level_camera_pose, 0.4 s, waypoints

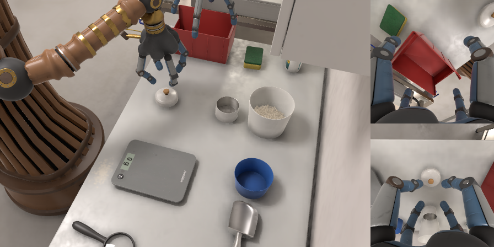R -60 846 889, 13 99 -1, 88 -11 47, 71, tips 0 -46 179, 45 0 179, 0 45 179, -45 0 179. L 69 787 1126, 0 100 0, -29 0 -96, 195, tips 0 110 179, 110 0 179, 0 -110 179, -110 0 179. Camera 1866, 0 78 63, 100 -1 0
R485712472513599499588489547071t500500500i500500500m500500500r500500500 L517697532500600500471500404195t500500500i500500500m500500500r500500500

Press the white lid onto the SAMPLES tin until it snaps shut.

R485714472513599499588489547072 L517699532500600500471500404195
